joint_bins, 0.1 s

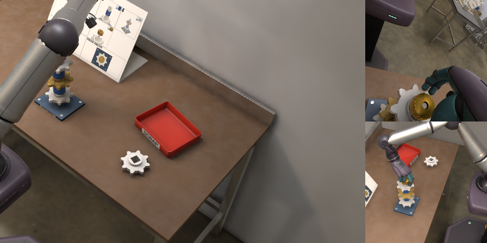R joints 14 47 45 68 -2 98 -125, 505 138 238, 0 -1 -100, -88 47 -1, 56, tips 15 11 124, 23 82 125, 6 82 125, -10 41 65, -21 40 59. Torso joints 692. Camera -409 -765 1320, 63 28 -73, 54 -83 15

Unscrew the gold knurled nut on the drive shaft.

136 118 125 142 141 106 147 149 128 128 128 128 128 128 128 128 128 128 128 128 128 128 128 128
